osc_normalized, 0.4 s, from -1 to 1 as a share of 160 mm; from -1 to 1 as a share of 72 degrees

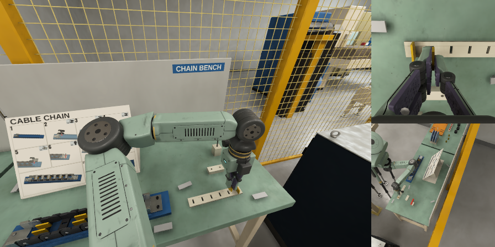R 472 -288 66, 0 0 -100, 10 99 0, 3. Base. Head -20 31. Camera 240 -31 502, 80 -29 -52, -34 -94 0

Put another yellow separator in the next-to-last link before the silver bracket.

[0.082, 0.494, 0.166, 0.020, -0.005, -0.255, 1.00, 0.000, 0.000, 0.000, 0.000, 0.000]
